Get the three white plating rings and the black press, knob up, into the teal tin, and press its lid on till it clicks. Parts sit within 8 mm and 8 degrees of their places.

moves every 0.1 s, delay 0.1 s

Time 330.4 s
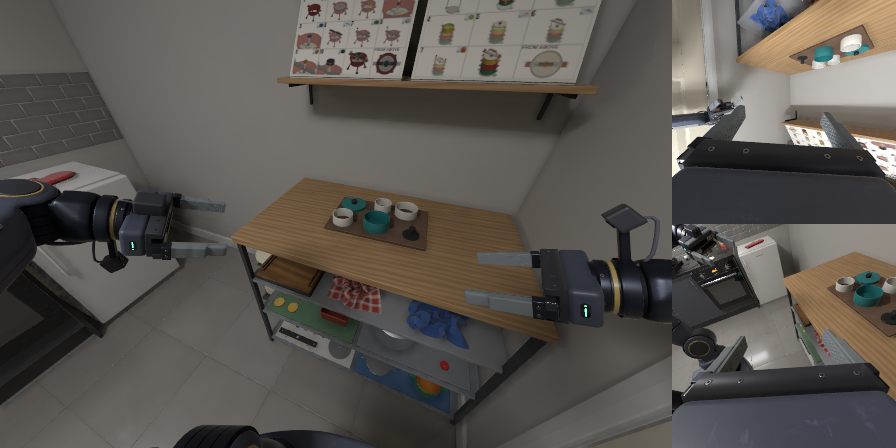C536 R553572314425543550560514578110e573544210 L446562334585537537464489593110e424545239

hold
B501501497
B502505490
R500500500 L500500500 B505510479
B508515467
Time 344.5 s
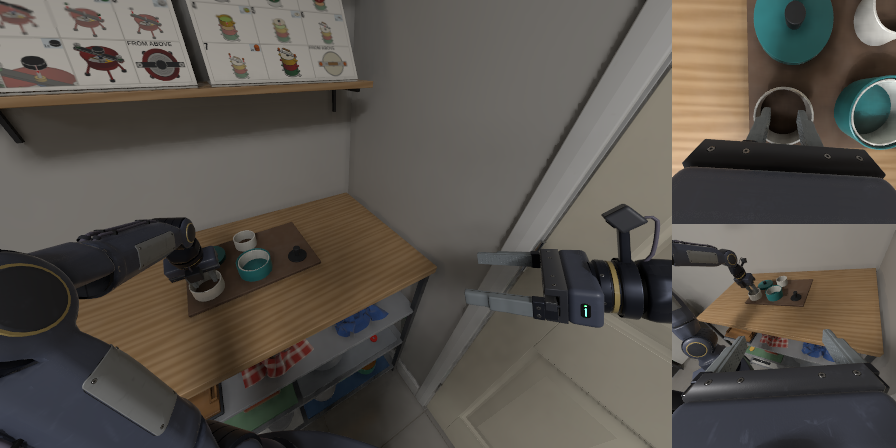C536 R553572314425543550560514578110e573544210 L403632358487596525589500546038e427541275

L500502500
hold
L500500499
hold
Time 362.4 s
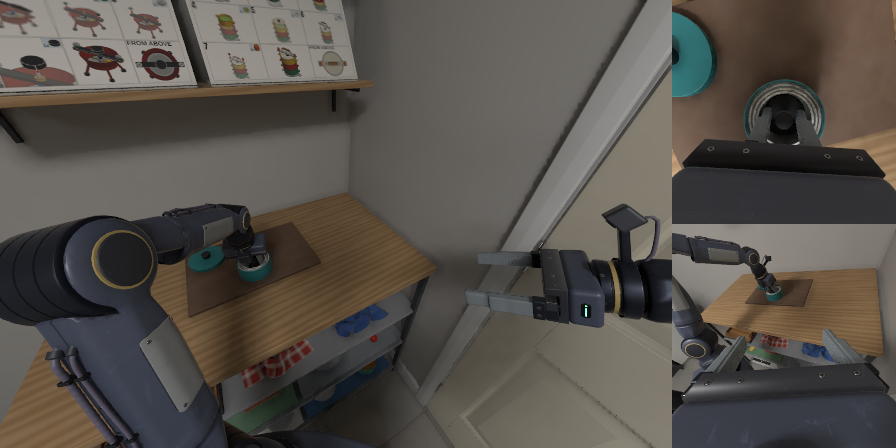C536 R553572314425543550560514578110e573544210 L432632378494595531598500518035e434543290

hold
L501499499
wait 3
L499488499501498500500
L497476499501496500500
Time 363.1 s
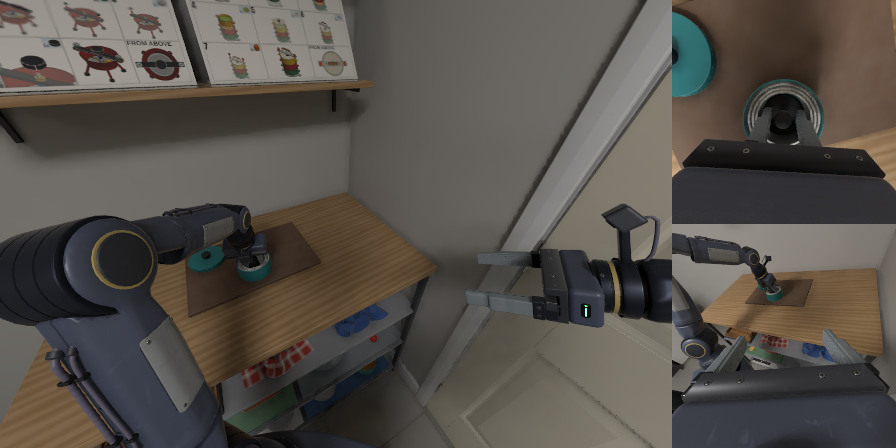C536 R553572314425543550560514578110e573544210 L432632378494595530598500519035e434543289

L484471502501494500500
L469473507500492501515
L456484510500492501500
L449495511500492500500
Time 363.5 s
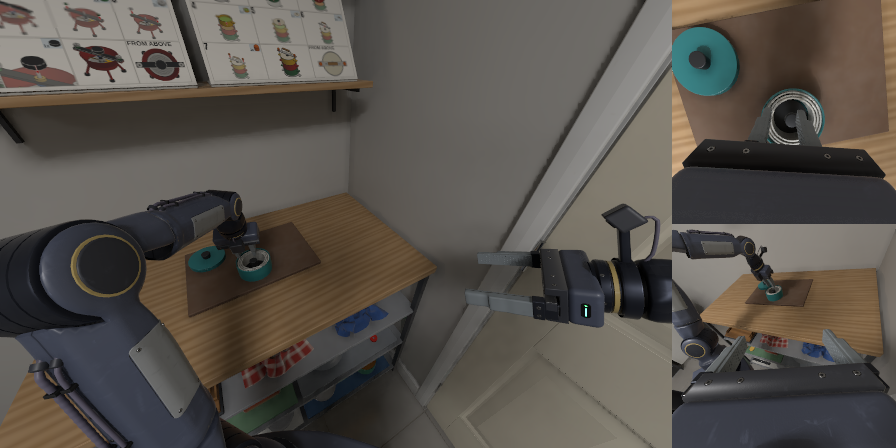C536 R553572314425543550560514578110e573544210 L423621380491595531596500528035e433543288

L444500511501491500500
L446501511501491500500
L451500510501492500500
L456500509501493501500
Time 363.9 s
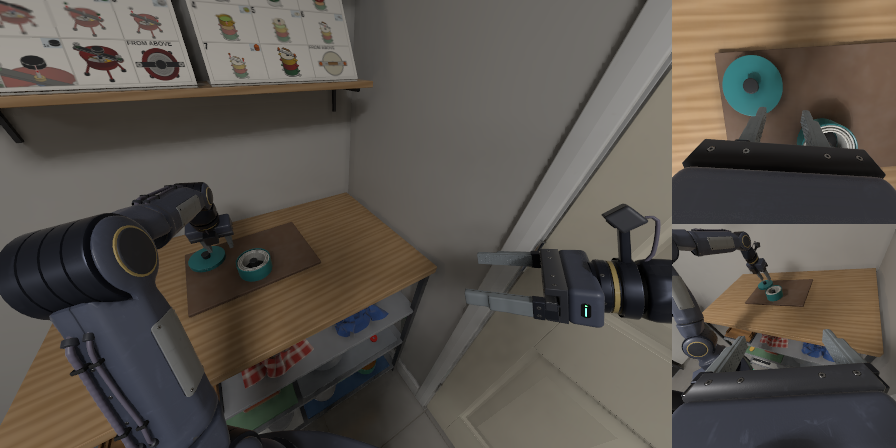C536 R553572314425543550560514578110e573544210 L401621385487595530592500540050e431547297

L468500506501495501500
L479500504500497500500
L489499502500498500500
hold
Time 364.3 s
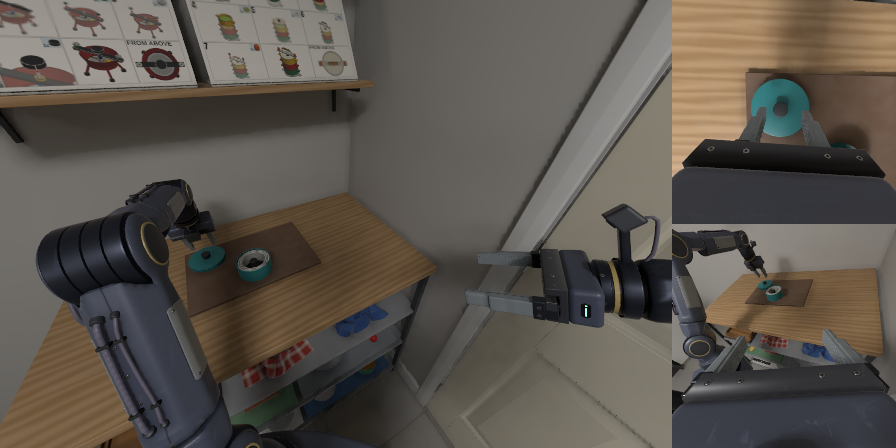C536 R553572314425543550560514578110e573544210 L388622388485595529589500546050e429550301

hold
hold
hold
L500506499
L500514499
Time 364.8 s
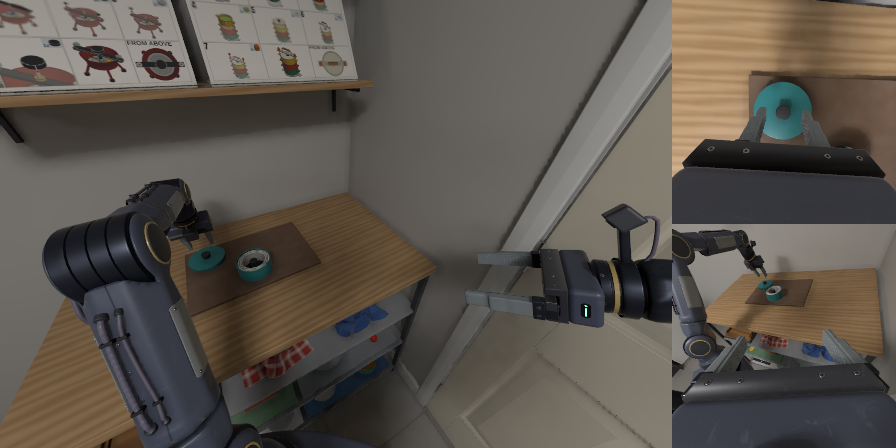C536 R553572314425543550560514578110e573544210 L388622388485595529589500546050e429550302

L500521499
L500522498
L500519498
L500513499500500500460
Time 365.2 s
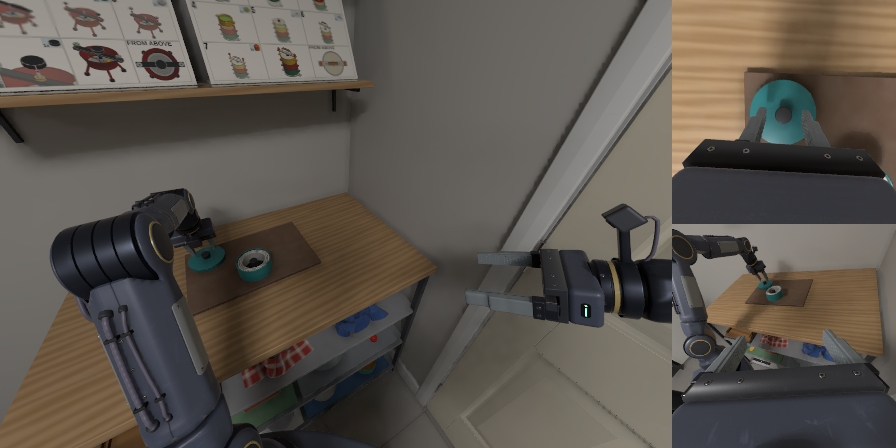C536 R553572314425543550560514578110e573544210 L388631388485595529589500546050e428551304

L500506499501500500460
L500502499501500500460
hold
hold
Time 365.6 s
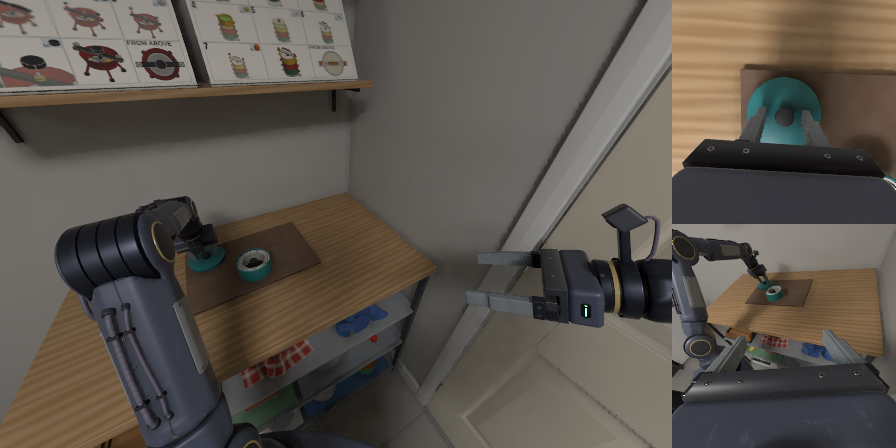C536 R553572314425543550560514578110e573544210 L388633388485594530589500546039e428551304

L501499499500500500461
hold
hold
hold
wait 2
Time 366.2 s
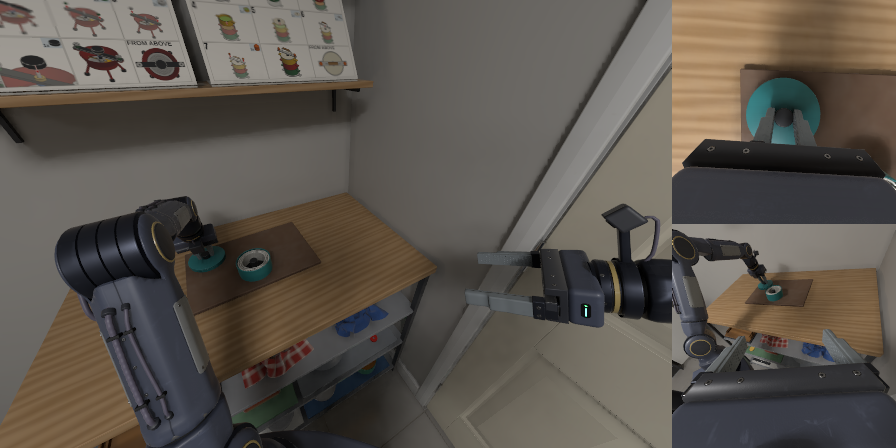C536 R553572314425543550560514578110e573544210 L388633388485594529589500546026e428551304

L500491499500501500500
L501481499500503500500
L502466499500505500500
L506457498500506500500
L521461494500507500500
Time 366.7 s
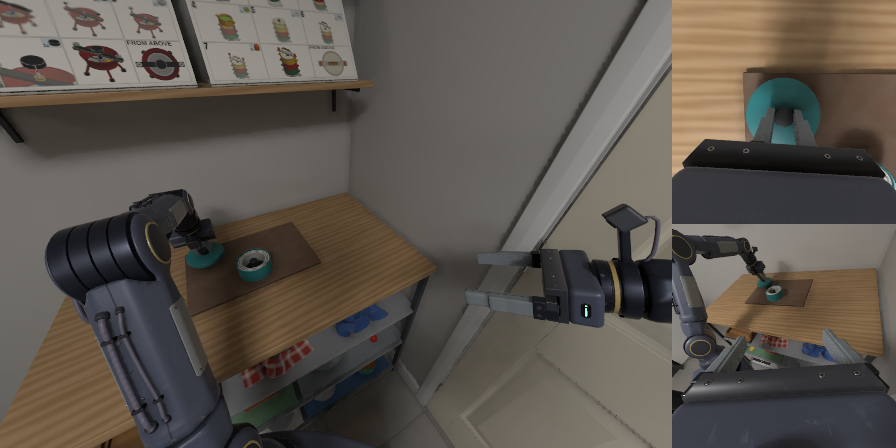C536 R553572314425543550560514578110e573544210 L389624388487594530591500542026e428549300

L537474490500507500500
L548487488500508501500
L553495487500508500500
L554500486500508500500
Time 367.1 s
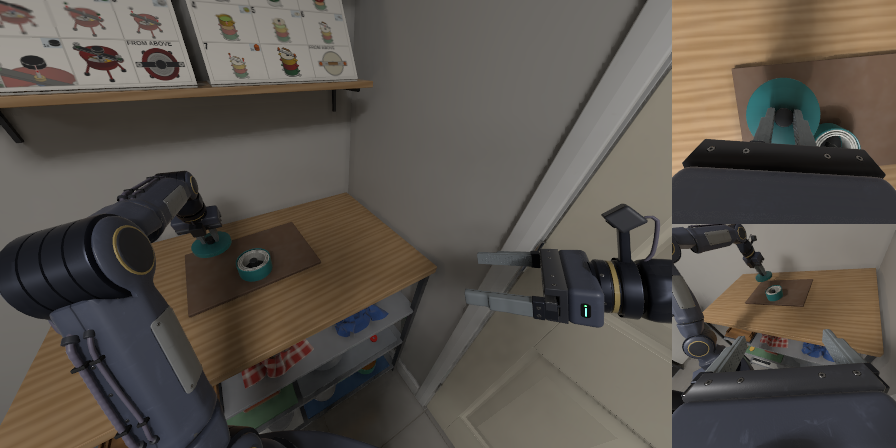C536 R553572314425543550560514578110e573544210 L404614384489594531595500531026e431544290

L553501486500507500500
L548504488500507500500
L538506490499506499500
L527506492499504499500
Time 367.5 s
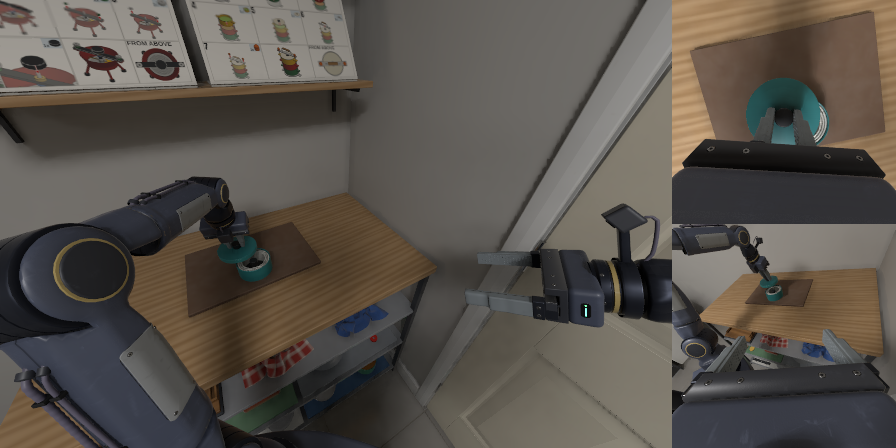C536 R553572314425543550560514578110e573544210 L425616379492594533598501521026e431542284

L517503495500502500500
L508501497
L503500499500501499500
hold
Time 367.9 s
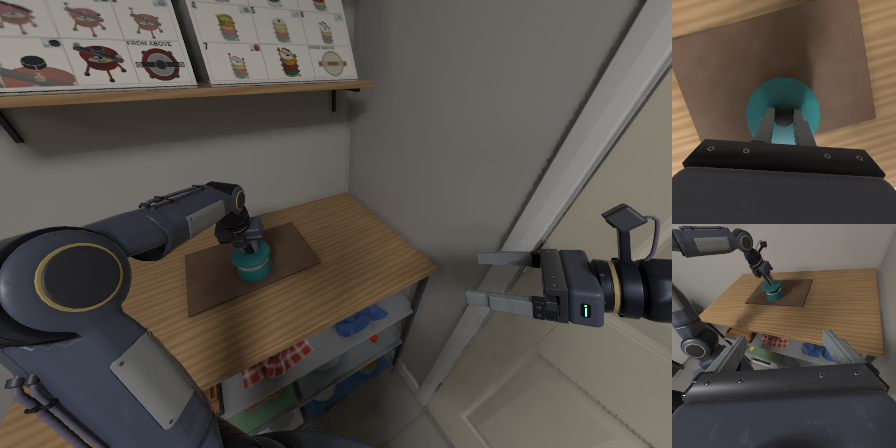C536 R553572314425543550560514578110e573544210 L432617378493594532598501519026e431541283

L500499499500500500500
hold
hold
L500503499
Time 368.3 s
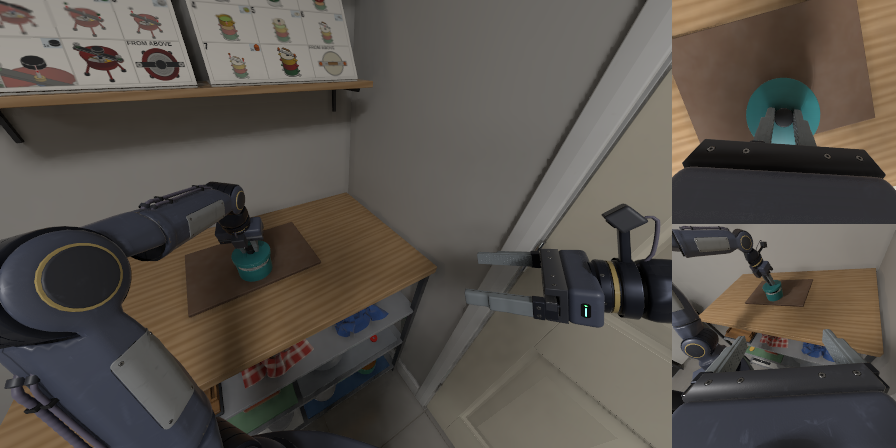C536 R553572314425543550560514578110e573544210 L432617378494595532598500518026e432541283

L500508499
L500509499
L499508500
L500507499
